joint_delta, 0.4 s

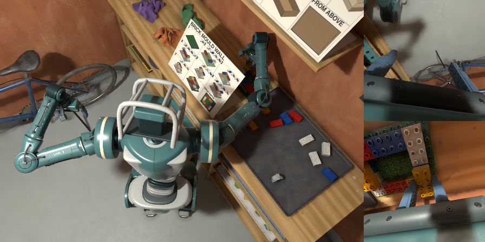R joints 83 48 -60 55 72 -106 59, 560 -454 66, 1 1 -100, 83 56 2, 31. L joints 90 115 -62 135 110 -109 23, 200 423 117, 0 0 -100, 0 100 0, 110. Torso joints 255. Base. Camera -377 -117 1320, 42 2 -91, 4 -100 0

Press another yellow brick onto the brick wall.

R479505503511502516505492
